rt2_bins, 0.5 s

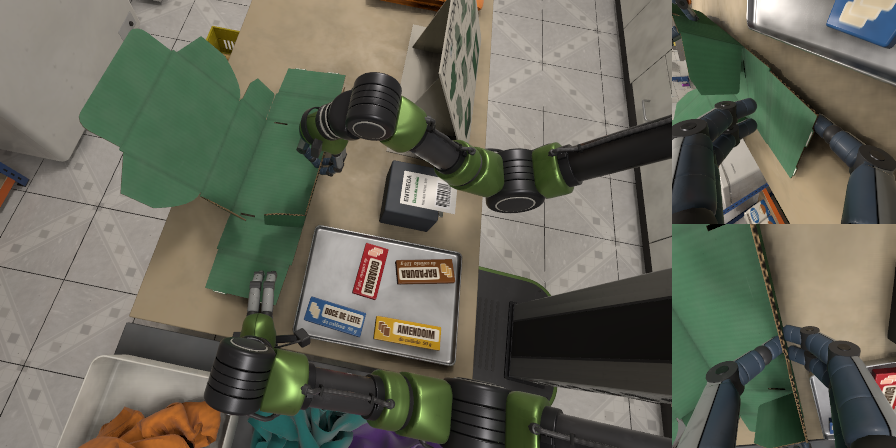R 675 -154 82, 5 -1 -100, -99 12 -5, 0, tips 0 -7 145, 12 6 146, -12 9 145. L 707 121 45, 19 -77 -61, -15 60 -79, 54, tips 0 36 145, 12 -35 146, -12 -35 147. Base. Camera 590 201 727, 3 -34 -94, -97 -24 5

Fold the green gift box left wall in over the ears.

0 128 128 128 128 128 128 255 128 128 128 128 128 128 128 128 128 133 110 128 128 128 128 147 128 128 128 128 128 128 128 128 128 128 128 128
